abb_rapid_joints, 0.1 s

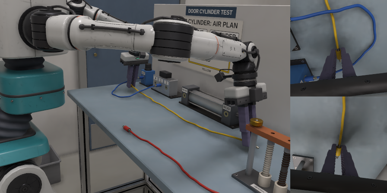R joints 89 63 -100 70 80 -83 105, 500 -555 35, -2 -24 -97, 99 -10 1, 13. L joints 101 10 -122 64 103 -78 132, 573 148 35, 3 24 -97, -99 13 0, 13. Torso joints 367. Base. Camera -211 -951 404, 59 75 -30, 79 -62 3
T_ROB_R: MoveAbsJ [89.5,63.0,-100.0,70.1,79.6,-83.0,104.9], vmax, fine, tool0;
T_ROB_R: g_MoveTo 13.5;
T_ROB_L: MoveAbsJ [100.5,9.9,-122.0,63.6,103.1,-77.7,132.1], vmax, fine, tool0;
T_ROB_L: g_MoveTo 13.5;
Set_torso [367.4];
Set_base [0.0,0.0,0.0];

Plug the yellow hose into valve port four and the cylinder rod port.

T_ROB_R: MoveAbsJ [94.3,64.3,-99.6,73.2,79.7,-87.4,100.9], vmax, fine, tool0;
T_ROB_R: g_MoveTo 0.0;
T_ROB_L: MoveAbsJ [104.7,11.7,-120.2,66.5,104.0,-80.0,127.6], vmax, fine, tool0;
T_ROB_L: g_MoveTo 0.0;
Set_base [-0.1,0.0,0.0];
